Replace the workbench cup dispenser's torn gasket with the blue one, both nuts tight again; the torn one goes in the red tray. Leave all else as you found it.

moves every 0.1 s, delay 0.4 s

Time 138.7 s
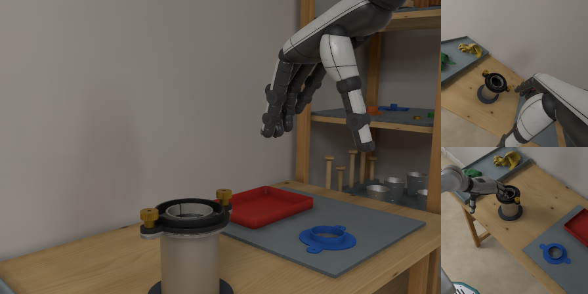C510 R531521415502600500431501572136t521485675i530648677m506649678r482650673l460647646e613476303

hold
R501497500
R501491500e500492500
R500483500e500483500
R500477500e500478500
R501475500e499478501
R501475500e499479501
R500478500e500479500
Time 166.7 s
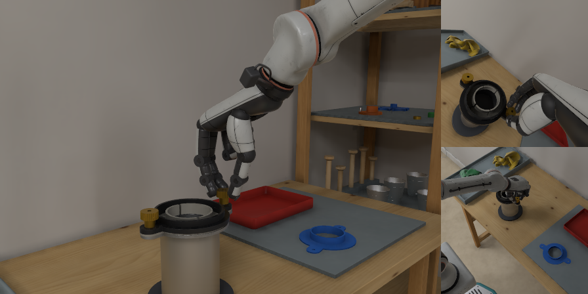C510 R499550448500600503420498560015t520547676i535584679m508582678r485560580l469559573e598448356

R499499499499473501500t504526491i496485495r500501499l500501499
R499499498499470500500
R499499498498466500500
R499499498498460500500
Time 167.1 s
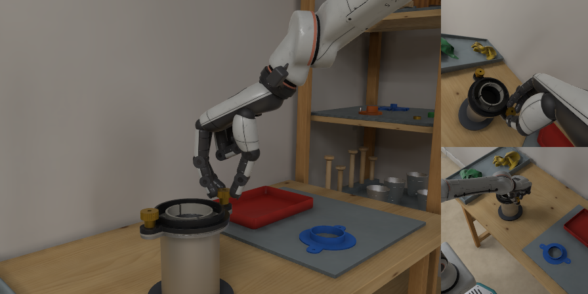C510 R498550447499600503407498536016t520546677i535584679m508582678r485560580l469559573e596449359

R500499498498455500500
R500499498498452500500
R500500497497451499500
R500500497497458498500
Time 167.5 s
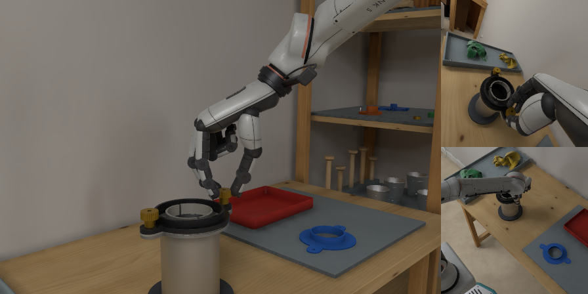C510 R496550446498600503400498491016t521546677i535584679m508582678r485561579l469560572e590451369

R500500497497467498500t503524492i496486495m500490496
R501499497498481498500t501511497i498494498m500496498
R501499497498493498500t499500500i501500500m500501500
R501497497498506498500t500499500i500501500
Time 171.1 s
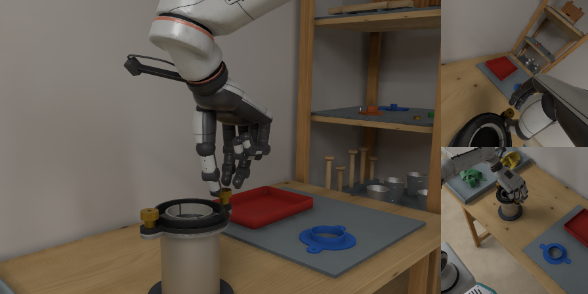C510 R505547445501600501556498583035t521538676i533594678m509594678r486557594l470555584e572455367

R502501500500514499500t500503500i500495500m500495500
Rt500503500i500495500m500495500
R502499499500501500500t500503500i500495500m500495500
R501499500t500499500i501500500m500495500
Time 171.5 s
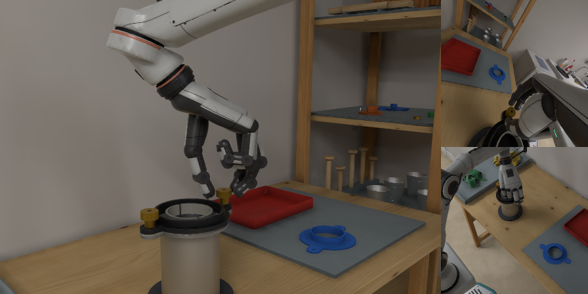C510 R505550442502600500596498528029t521541676i533591678m509590678r486557594l470555584e555467379

Rt500506499i500497499m500498499
Rt501515495i499492497m500494496r500501496l500501497
R501499500500497500500t502524492i498488496m500490494r500500496l501500496
R502498500500487500500t502518495i498491497m500491496r500500496l501501496
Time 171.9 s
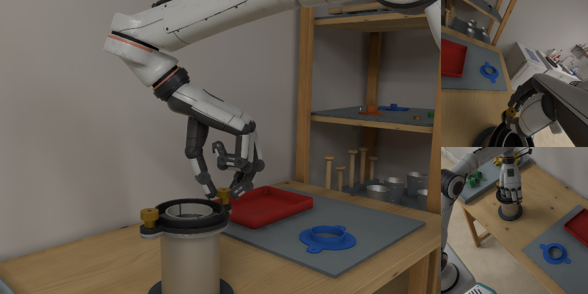C510 R505550441503600499599497516021t522543677i534586678m509585678r486557594l470555584e553469382

R502498500500475501500t501514496i498492497m499493497r500500496l501501496
R502498500500463501500t501515496r500501496
R502497500500454500500t502519494i498491497m499492496r500501496l500501497
R502497500501452500500t502521494i498489497m500490496r500501496l500501497
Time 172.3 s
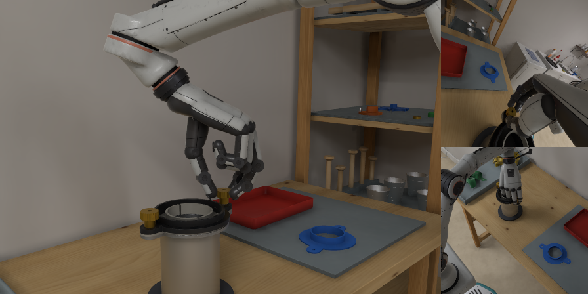C510 R505550441503600499598497518018t522546676i534585678m509584677r486557590l470556581e553469381

R502497500501452501500t502520493r500501496l500501497
R502497500501453501500t501520494i499490497m500492497r500501496l500501497
R502497500501454501500m500491496r500501497
R502498501501455502500r499502498l500501498
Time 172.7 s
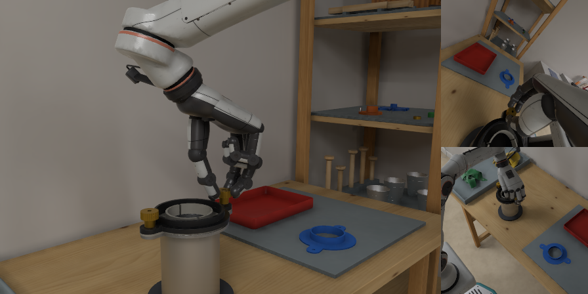C510 R505550444503600499577498564015t522547676i533584677m508583676r486558585l470557577e563460372

R502498500500455502500t502522493
R501498500500458502500
R501499500500466502500
R501499500500473502500
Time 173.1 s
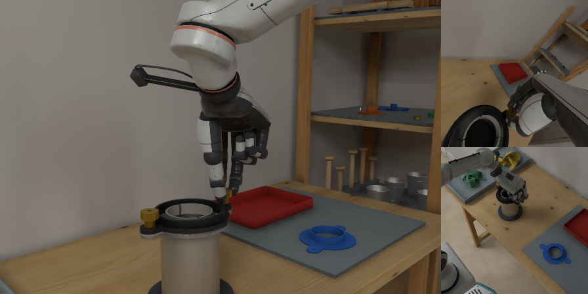C510 R503550447503600502516498599015t522547676i534583677m509582677r486559581l470559573e583451362

R500499500501478501500
R500499500501481501500
R500499500500482501500
R500499500499483501500
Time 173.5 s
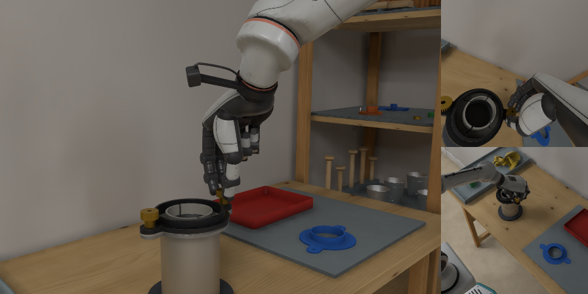C510 R501550448501600502456499590017t522546676i534584678m509584677r485560580l469559572e596449356

R500499500499484501500
R500499500500484501500
R500499500500483501500
R500499500499482501500
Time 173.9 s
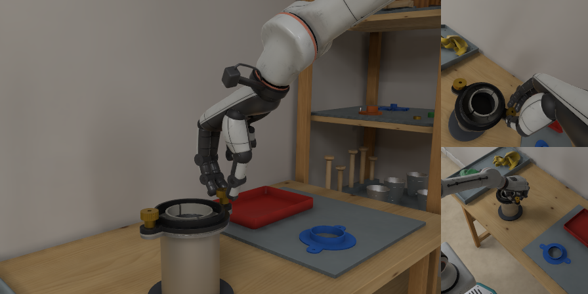C510 R499550448500600503430498572017t522546676i534584678m509584677r485560580l469559572e598448355

R500499500499480501500
R500499500499478501500
R500499500499475501500
R500499499499472501500
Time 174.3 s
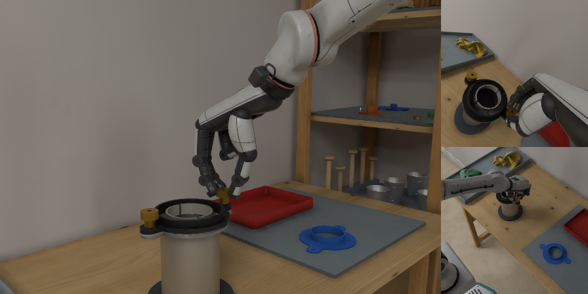C510 R498550448500600503415498552017t522546676i534584678m509584677r485560580l469559572e598449357

R500499499499468500500
R500499500499463500500
R500499500499457500500
R500499499498453500500
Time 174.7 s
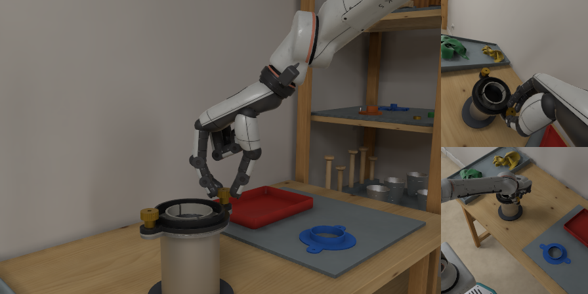C510 R497550447498600502402498521017t522545676i534584678m509583677r485560580l469559572e594449362

R500499499498452499500
R500499499498454499500
R500499499498462499500
R500499499498474498500t501516496i498493498m499493497
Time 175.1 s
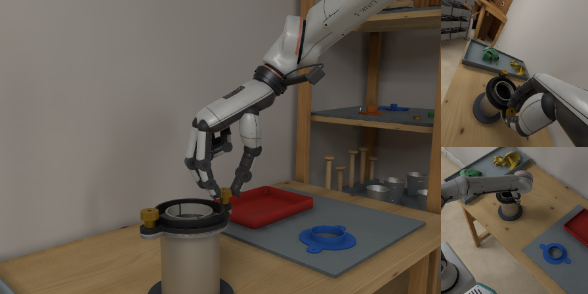C510 R496550444497600502406498467017t523545676i534584678m509583677r485560580l469559572e587453376

R500498499498487498500t500504499i499498499m500498499
R501498499499500498500t500499500i500501500m500501500
R502495499499513498500t499499500i500501500m500502500
R502493498499525499500t499499500i500501500m500502500
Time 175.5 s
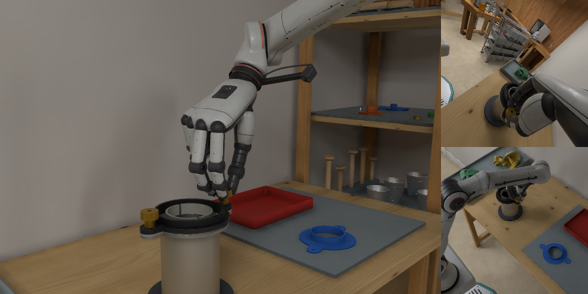C510 R496550441496600500446498416017t523545676i534584678m509583677r485560580l469559572e575462392

R503493498500538500500t499499500i500502500m500503500
R503495498501547500500t499495499i500507500m500508500r500499502l500499502
R503497498501549500500t499494499i500507500r501496505l501496504
R502499498501547501500t499498500m500505501r500498508l500499506
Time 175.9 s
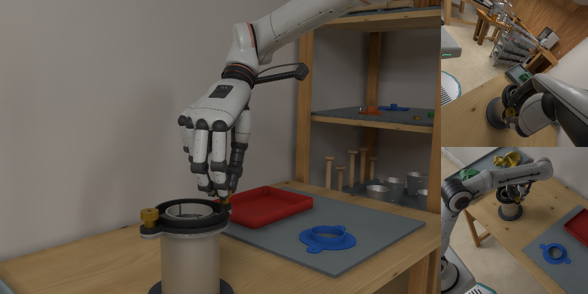C510 R496549441497600498449497414022t523543677i534586678m509585677r485560580l469559572e573464393

R502499498502542501500r500499505l500499504
R502499498502537501500i499500500r500500503l500501505
R502498499502532501500m500501500r500500503
R502498499502528500500r500500503l501500502
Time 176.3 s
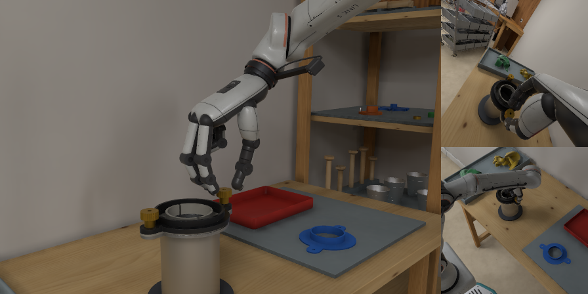C510 R495547444499600499408498462033t522538676i534592678m509592677r486558582l469558574e585454378

R502499499502525500500r500500503l500500502
R501500498502523500500r500500503l500499502
R501499498501521500500r500500503
R501499499501519500500l501499501
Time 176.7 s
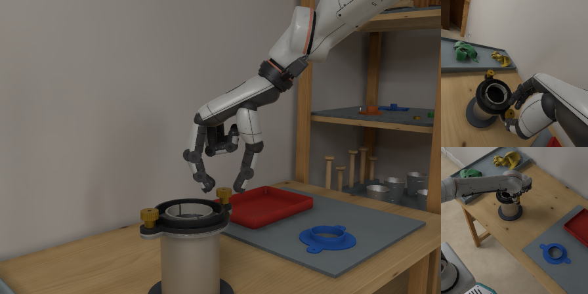C510 R496547446498600500402498517034t522539677i534594678m509594678r486557588l469557581e594449363

R500499500501518499500l501499501
R500500499501517499500r500500501l501499501
R500500499501517499500
R501499499501518499500
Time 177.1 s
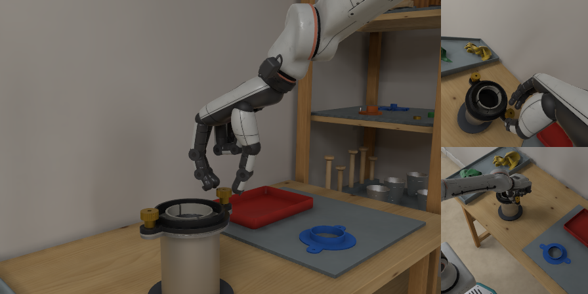C510 R498547447498600501414498550034t521539677i533594678m509594678r486557592l469556583e598448357

R501499500501519499500
R501499500501522500500
R501500500501525499500
R501499500501529499500
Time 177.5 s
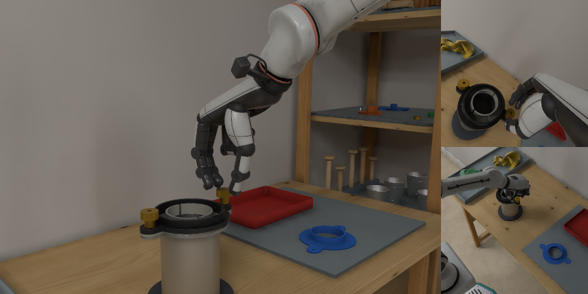C510 R499547447499600502430498571034t521539677i533594678m509594678r486557594l470555584e599448355

R500499500501537499500
R500499501501543499500
R499500501501546498500
R500500501500546498500
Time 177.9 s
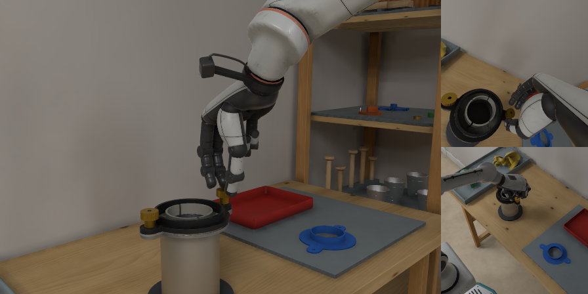C510 R501547447499600502456498590034t521539677i533594678m509594678r486557594l470555585e598448355

R500502501500547498500
R500504501500549498500
R500506501499551498500
R501506501499551499500t500502500i500499500m500499500
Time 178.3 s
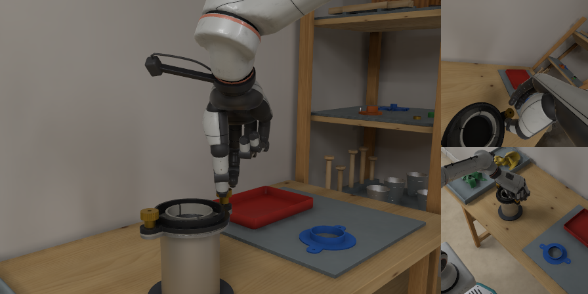C510 R503547447500600502516498599034t521539677i533594678m509594678r486557594l470555585e585450361

R501505501499544499500t500505500i500495500m500495500
R501504500499534499500t500505500
R502502501500520499500t500505500i500495500m500495500
R502501501500508499500t500504500i500498500m500495500
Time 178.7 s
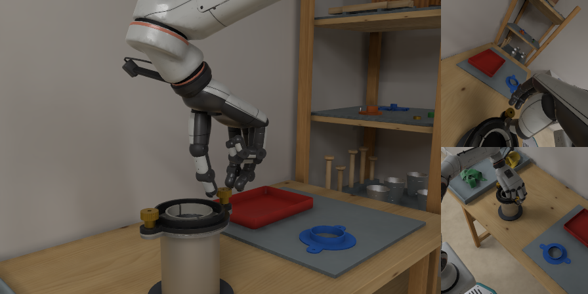C510 R505548444502600501577498563034t521539677i533594678m509594678r486557594l470555585e564459372

R502500500t500504500i500500499m500495500
Rt500499500i500501500m500495500
Rt500507498i500495499m500497498r500500499
Rt501516495i499491498m500494496r500500496l501501497
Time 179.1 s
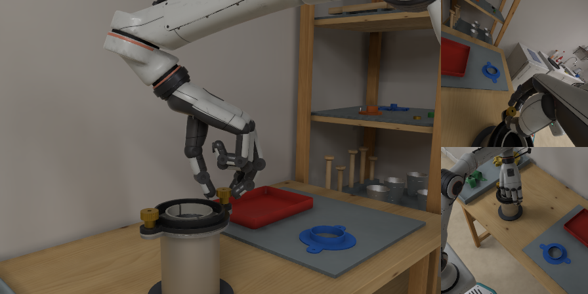C510 R504550441503600499598498518024t522544677i533589678m509589678r486557594l470555585e553469381

Rt501514496i499493498m500496497l501501496
R502499500500492500500t501515496m500495498r500500496l501501496
R502498500500481500500t501517495i499492498m500493497r500500496l501501496
R502498500500468501500t502518495r500500496
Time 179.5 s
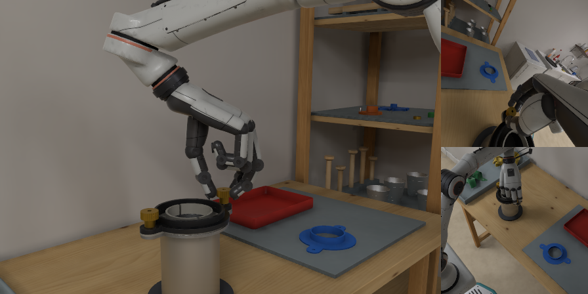C510 R504550441503600499599497516020t522545677i534587678m509586678r486557593l470555584e552470382

R502498500500458501500t502521493i498490497m500491496r500501496l500501497
R503497500501453500500t503524492i498490497m499490496r500501496l500500497
R503497500501452500500i498491497r500501496l500501497
R503497500501452501500t502523492r500501496l500501497
